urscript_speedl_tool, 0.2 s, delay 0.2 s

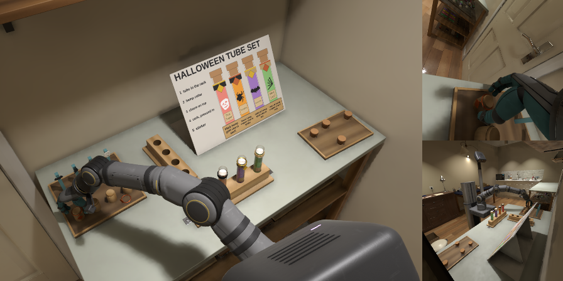R -398 911 550, 0 100 0, -100 0 10, 44, tips 13 11 104, 20 68 105, 6 67 105. Base. Camera 960, 0 74 67, 100 0 0

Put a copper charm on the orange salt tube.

speedl(in_tool([0.000, 0.000, 0.000, 0.00, 0.00, 0.00]), a=5)
rq_move(146)
set_thumb([-0.001, 0.029, 0.000])
set_index([0.000, -0.026, 0.000])
set_middle([0.000, -0.025, 0.000])
set_base([0.000, 0.000, 0.00])
